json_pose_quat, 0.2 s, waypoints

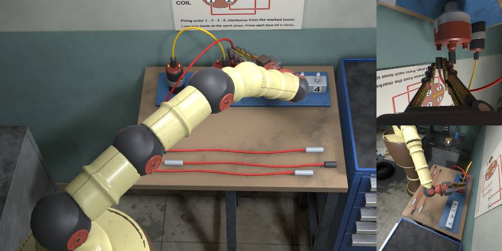R 726 -494 1099, 84 48 -23, -50 87 0, 18. Camera -588 -288 2455, 61 -1 -79, -11 -99 -7
{"arm": {"position": [0.726, -0.494, 1.099], "rotation": [0.599, -0.202, 0.759, 0.159], "gripper": 0.018}}

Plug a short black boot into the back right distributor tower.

{"arm": {"position": [0.726, -0.494, 1.098], "rotation": [0.598, -0.202, 0.759, 0.159], "gripper": 0.000}}
